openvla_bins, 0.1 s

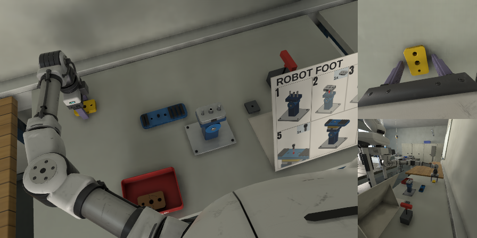R -334 -44 949, 8 50 86, -23 -83 50, 72. Base. Camera 785, -8 -50 -86

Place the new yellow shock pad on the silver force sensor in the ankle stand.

128 128 128 128 128 128 75 128 128 128
